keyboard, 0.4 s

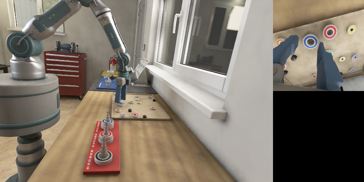R -60 309 899, 4 100 9, 38 -10 92, 58. Base. Camera 1156, 2 27 96, 100 -9 0

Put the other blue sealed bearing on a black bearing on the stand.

> d1 f8 w2
